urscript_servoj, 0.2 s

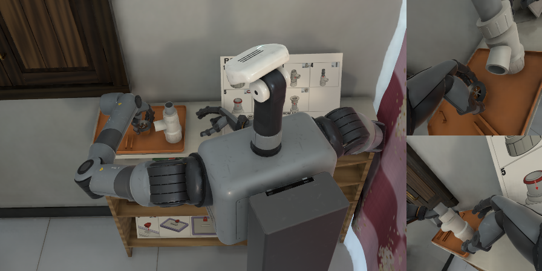R joints 18 45 -52 92 -102 -6 -134, 535 6 95, 20 93 -30, 98 -20 1, 73, tips 17 2 124, 28 91 125, 6 92 125, -13 40 67. L joints 41 46 -47 78 76 -50 -24, 659 198 43, 0 0 -100, -64 76 0, 51, tips 17 -11 124, 26 -79 125, 6 -79 124, -13 -40 60. Torso joints 735. Base. Camera -551 308 1325, 63 -18 -75, -33 -94 -6
servoj([0.3159, 0.7811, -0.9050, 1.6141, -1.7872, -0.1104, -2.3426]) # right
rq_move(62) # right
set_thumb([0.017, 0.002, 0.124]) # right
set_index([0.028, 0.091, 0.125]) # right
set_middle([0.006, 0.092, 0.125]) # right
set_ring([-0.013, 0.040, 0.067]) # right
servoj([0.7222, 0.8010, -0.8144, 1.3671, 1.3233, -0.8642, -0.4242]) # left
rq_move(119) # left
set_thumb([0.017, -0.011, 0.124]) # left
set_index([0.026, -0.079, 0.125]) # left
set_middle([0.006, -0.079, 0.124]) # left
set_ring([-0.013, -0.040, 0.060]) # left
set_torso([0.735])
set_base([0.000, 0.000, 0.0000])

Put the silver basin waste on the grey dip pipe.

rq_move(61) # right
set_thumb([0.017, 0.002, 0.123]) # right
servoj([0.7277, 0.8291, -0.8003, 1.4124, 1.3235, -0.8901, -0.3950]) # left
rq_move(157) # left
set_thumb([0.017, -0.019, 0.123]) # left
set_index([0.026, -0.074, 0.124]) # left
set_middle([0.006, -0.075, 0.124]) # left
set_ring([-0.013, -0.041, 0.059]) # left
set_base([0.000, 0.000, -0.0003])
